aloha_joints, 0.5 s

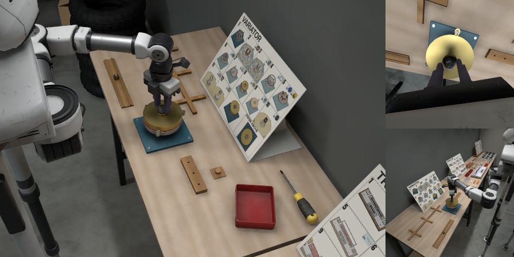R joints -95 93 86 125 86 91 123, 571 213 958, 0 0 -100, 46 -89 0, 32. Torso joints 668. Base. Camera 248 -831 1982, 26 64 -72, 93 -36 3
[-1.666, 1.626, 1.506, 2.183, 1.492, 1.592, 2.142, 0.29, 0.668, 0.000, 0.000, 0.000]

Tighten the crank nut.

[-1.667, 1.677, 1.533, 2.183, 1.464, 1.543, 0.968, 0.29, 0.668, 0.000, 0.000, 0.000]
